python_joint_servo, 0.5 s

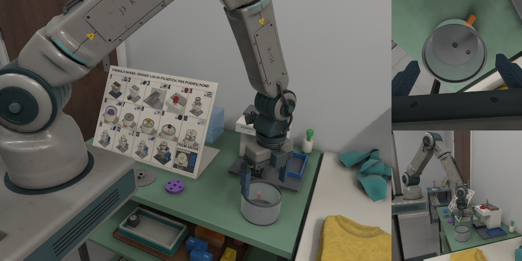R joints 58 47 12 110 -20 25 -88, 371 -361 95, 0 0 -100, 82 -57 0, 110. Torso joints 615. Base. Camera -264 -489 582, 79 40 -47, 45 -89 0
arm.servo_j([1.021, 0.812, 0.201, 1.921, -0.342, 0.440, -1.532])
arm.gripper.move(0.110)
torso.move(0.615)
base.move(0.000, 0.000, 0.000)

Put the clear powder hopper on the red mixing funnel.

arm.servo_j([1.010, 0.838, 0.192, 1.917, -0.346, 0.428, -1.523])
